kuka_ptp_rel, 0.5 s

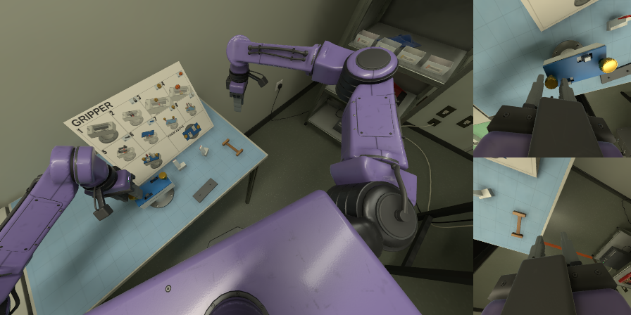R joints 108 44 65 81 -46 -97 12, 583 -270 147, 0 0 -100, 77 -64 0, 34. L joints 44 53 135 128 18 141 173, 397 199 117, 0 -1 -100, -22 -97 1, 33. Torso joints 730. Camera 110 -29 627, 45 -22 -87, -44 -90 0

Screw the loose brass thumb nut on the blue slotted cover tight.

R: PTP_REL {A1 -0.01, A2 0.04, A3 0.01, A4 -0.02, A5 0.00, A6 0.01, A7 -0.06}
L: PTP_REL {A1 0.08, A2 -0.28, A3 -0.14, A4 0.08, A5 -1.08, A6 0.77, A7 -0.18}
L: GRIP(0.4)
